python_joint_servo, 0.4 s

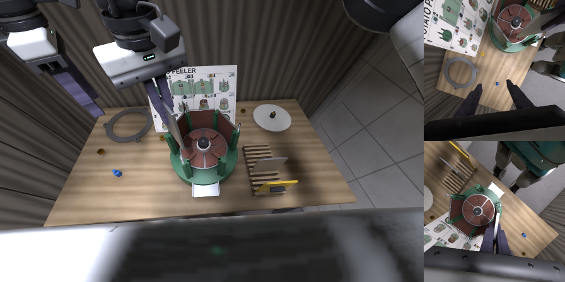R joints 113 -4 -92 79 -67 91 49, 393 93 340, 0 0 -100, -54 84 0, 7. L joints 106 55 -86 99 102 -105 -14, 451 293 345, 0 0 -100, -86 -51 0, 70. Torso joints 402. Base. Head -3 56. Camera 141 -4 599, 56 -3 -83, -5 -100 0
right.servo_j([1.974, -0.066, -1.612, 1.373, -1.163, 1.588, 0.857])
right.gripper.move(0.007)
left.servo_j([1.846, 0.965, -1.499, 1.729, 1.776, -1.840, -0.237])
left.gripper.move(0.070)
torso.move(0.402)
base.move(0.000, 0.000, 0.000)
head.move(-0.052, 0.977)

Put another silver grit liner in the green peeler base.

right.servo_j([1.939, -0.096, -1.644, 1.369, -1.190, 1.540, 0.906])
right.gripper.move(0.000)
left.servo_j([1.846, 0.966, -1.498, 1.730, 1.776, -1.840, -0.237])
head.move(-0.050, 0.976)
